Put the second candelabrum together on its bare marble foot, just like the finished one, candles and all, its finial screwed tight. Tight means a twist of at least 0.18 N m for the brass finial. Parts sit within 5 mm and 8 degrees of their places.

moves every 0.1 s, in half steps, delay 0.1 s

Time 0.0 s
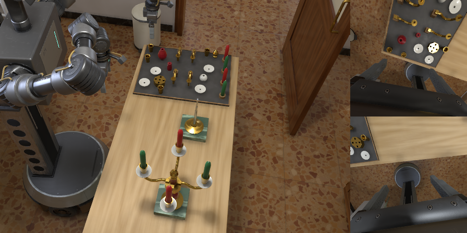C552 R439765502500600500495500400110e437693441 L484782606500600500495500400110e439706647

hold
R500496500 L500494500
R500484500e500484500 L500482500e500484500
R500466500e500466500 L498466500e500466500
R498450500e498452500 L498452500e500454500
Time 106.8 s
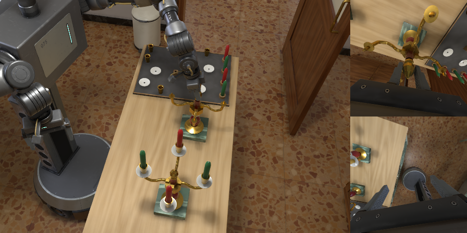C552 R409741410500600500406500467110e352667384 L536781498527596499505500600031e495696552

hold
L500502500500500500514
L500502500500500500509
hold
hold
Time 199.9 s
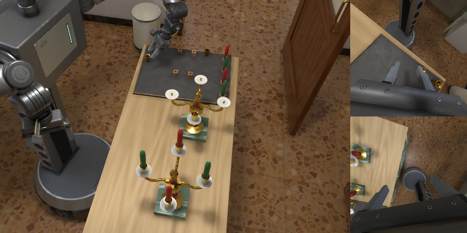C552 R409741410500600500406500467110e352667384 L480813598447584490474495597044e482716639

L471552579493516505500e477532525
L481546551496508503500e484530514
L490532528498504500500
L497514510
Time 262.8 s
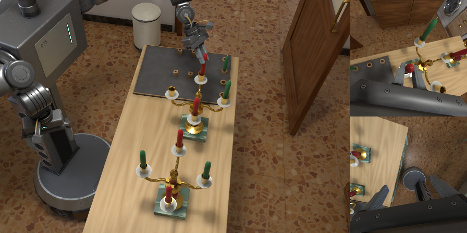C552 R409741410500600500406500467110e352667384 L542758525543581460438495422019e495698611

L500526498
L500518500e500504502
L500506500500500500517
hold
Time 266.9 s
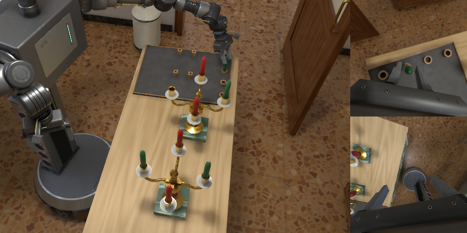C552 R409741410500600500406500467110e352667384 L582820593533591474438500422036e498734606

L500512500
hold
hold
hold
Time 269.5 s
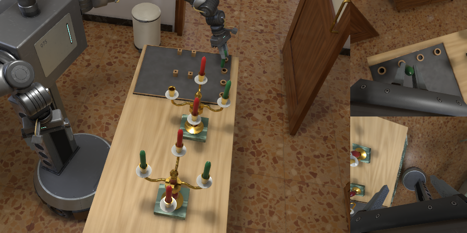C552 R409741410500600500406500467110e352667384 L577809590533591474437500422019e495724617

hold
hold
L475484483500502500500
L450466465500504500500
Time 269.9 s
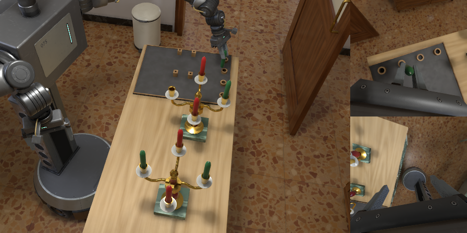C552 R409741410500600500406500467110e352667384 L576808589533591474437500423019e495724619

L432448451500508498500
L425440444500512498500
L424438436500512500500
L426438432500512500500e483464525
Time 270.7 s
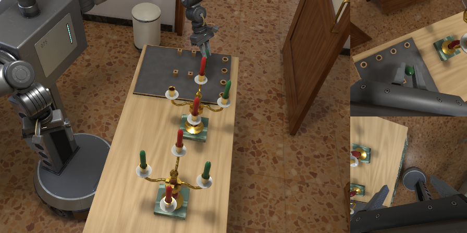C552 R409741410500600500406500467110e352667384 L546785564531590469426503432019e487711632

L428436423500512500500
L430440423500512500500
L434440423500512500500
L436442420500512500500
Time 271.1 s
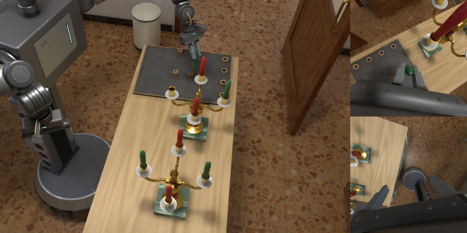C552 R409741410500600500406500467110e352667384 L534774551530590467422503438019e488706629

L440440418500512500500e517454451
L443438415500512498500e516450443
L445438413500512498500e515448435
L447442413500512500500e514452431
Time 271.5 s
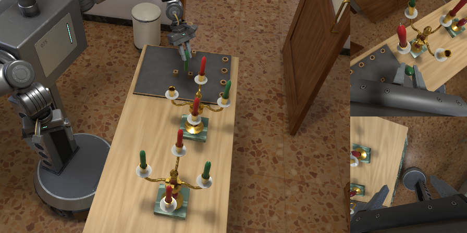C552 R409741410500600500406500467110e352667384 L521761532528589465416505445019e492695616

L448440408500512500500e511448424
L452444408500512500500e507448420
L457452409500510498500
L461460413498508498500
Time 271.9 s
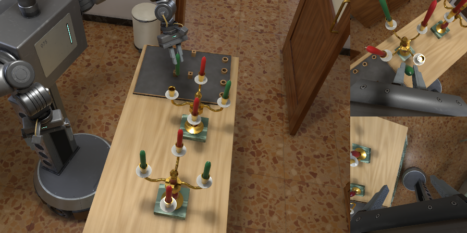C552 R409741410500600500406500467110e352667384 L512751516526589463413505451019e494687604

L469480428
L478500449
L490506473
L497504492
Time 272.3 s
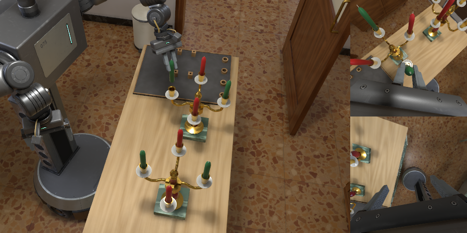C552 R409741409500600500406500467110e352667384 L506748502525589462412505454019e495682589

hold
hold
hold
L500518498500500500507
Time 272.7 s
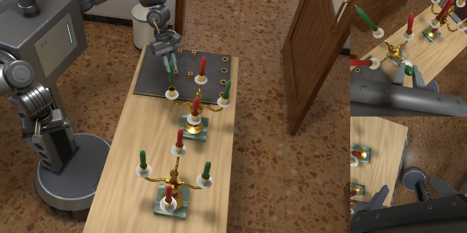C552 R409741410500600500406500467110e352667384 L506748502525589461412505454019e495682589

L501536496500500498500
L501540496
L500532500
L498524502
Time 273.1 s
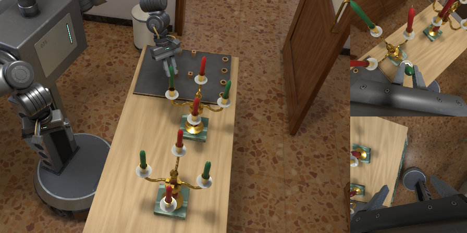C552 R409741410500600500406500467110e352667384 L506755501526588461412506454019e496687588

L498520502
L502520500
L504522497
L504524497
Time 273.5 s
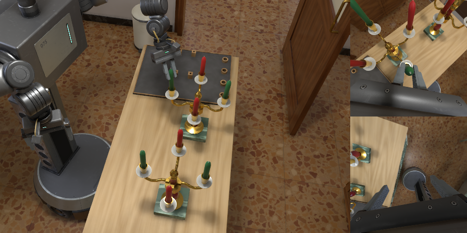C552 R409741410500600500406500467110e352667384 L506758501526588461412506454019e497689588

L502522498e504508497
L500512500
L500504500500500500516
hold
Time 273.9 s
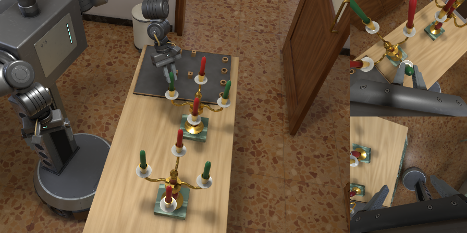C552 R409741410500600500406500467110e352667384 L507762501526588461412506454019e498691587

hold
hold
hold
hold
L493480509
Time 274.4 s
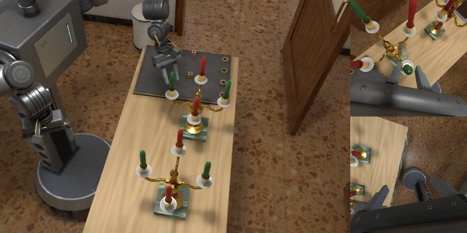C552 R409741410500600500406500467110e352667384 L507762501526588461412505454035e498691587

L488462518
L484442527
L481436537500500500524
L489442562
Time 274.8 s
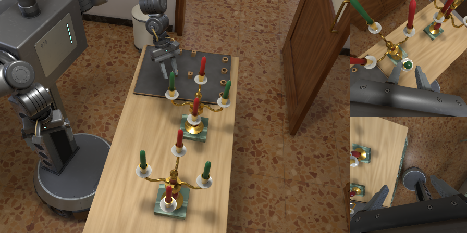C552 R409741410500600500406500467110e352667384 L505754505526588461412506454035e495685593

L498456587e473482591
L509470606e469496609
L514480611
L516484611e459510609
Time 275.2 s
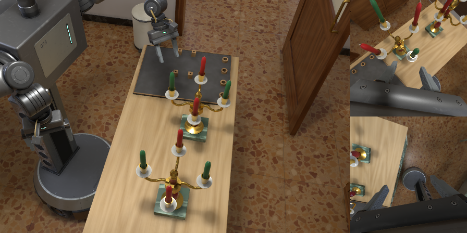C552 R409741409500600500406500467110e352667384 L504746519526588461412506454059e491683607

L515484607e450506604
L513480603e449514598
L512480601e448518590
L512484587e452512572
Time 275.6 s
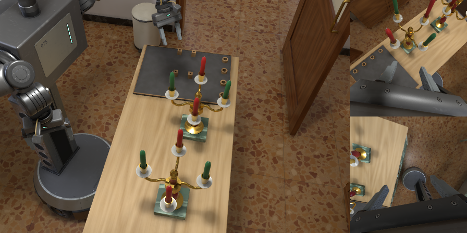C552 R409741410500600500406500467110e352667384 L507742544526588461411505454059e479687634

L512488567e463508550
L505494536
L502498512
hold
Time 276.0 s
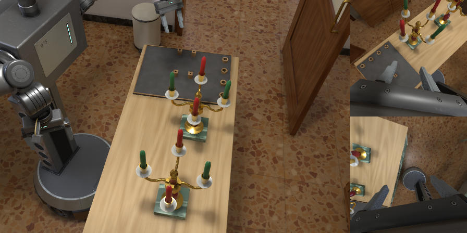C552 R409740410500600500406500467110e352667384 L509740556526588461411505454059e474688640

hold
hold
hold
hold
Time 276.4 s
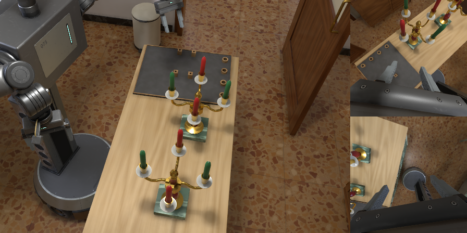C552 R409741409500600500406500467110e352667384 L509740555526588461412505454059e474688640

L502500502
hold
hold
hold
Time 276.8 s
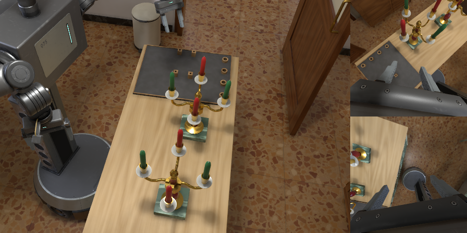C552 R409741410500600500406500467110e352667384 L509740556526588461412505454059e474688640

hold
hold
hold
hold
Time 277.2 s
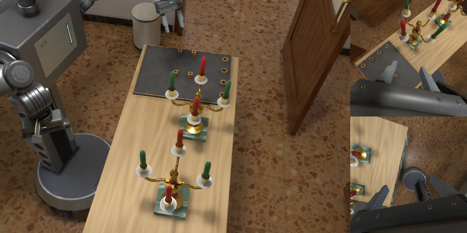C552 R409741410500600500406500467110e352667384 L509740556526588461412505454059e474688640

hold
hold
hold
hold
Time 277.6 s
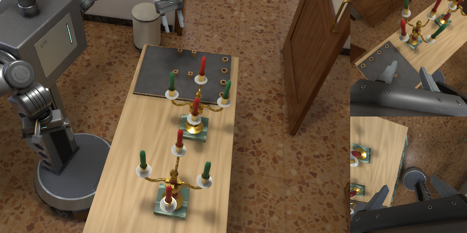C552 R409741410500600500406500467110e352667384 L509740556526588461412505454059e474688640

done
